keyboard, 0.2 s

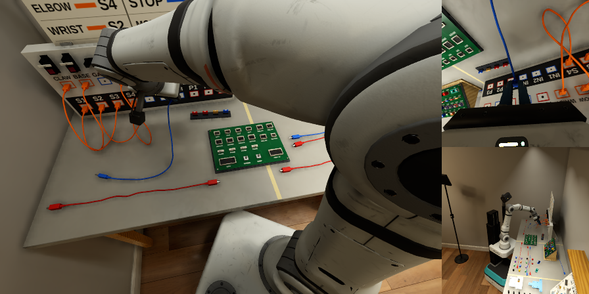R -143 348 411, 9 82 56, -99 -1 16, 11. Base. Head 21 56. Camera 498, 0 83 56, 100 0 0

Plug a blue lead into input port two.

> a17 f30 w19 i3 q8 x11
